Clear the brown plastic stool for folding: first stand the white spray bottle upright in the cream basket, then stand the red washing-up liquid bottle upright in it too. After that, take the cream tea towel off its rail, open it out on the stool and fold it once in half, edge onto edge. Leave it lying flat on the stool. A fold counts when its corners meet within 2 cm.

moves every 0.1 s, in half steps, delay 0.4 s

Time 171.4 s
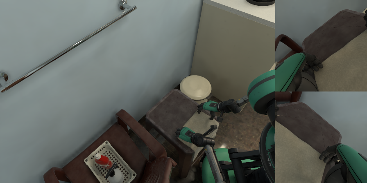C554 R574770387494600499424496565063t515507624i521586625m504586625r488586621l472588609e659667384 L541770352501600507567504425063t515493625i521415625m504414625r488414621l473412609e564702248

hold
hold
hold
hold
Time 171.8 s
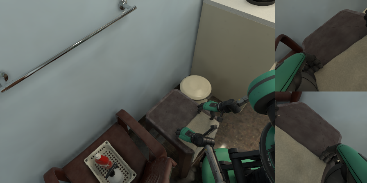C554 R574771387494600499424496565063t515507624i521586625m504586625r488586621l472588609e659667384 L541770352501600507567504425063t515493625i521415625m504414625r488414621l473412609e564702248

hold
hold
hold
hold
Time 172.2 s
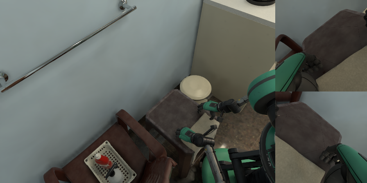C554 R574771387494600499424496565063t515507624i521586625m504586625r488586621l472588609e659667384 L541770352501600507567504425063t515493625i521415625m504414625r488414621l473412609e564702248

hold
hold
R501504498505500507500 L501506498505500507500
R502508497510500513500 L501510498511500512500
